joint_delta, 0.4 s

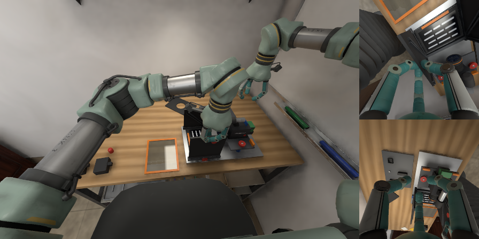R joints 119 43 -125 73 -96 99 11, 570 -372 990, 0 0 -100, -94 34 0, 40, tips 0 -28 147, 24 14 147, -24 14 147. L joints 89 -10 -78 91 -136 127 56, 379 -150 952, 0 0 -100, 100 0 0, 1, tips 0 12 145, 6 -4 145, -5 -4 145. Torso joints 308. Base. Head -6 46. Camera 107 -11 1344, 69 -7 -72, -10 -100 0

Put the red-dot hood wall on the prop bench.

R500500500500500500500501i500500500m500500500 L505499504500502505499514t500481488i478514482m523515481 B500500500 E500499
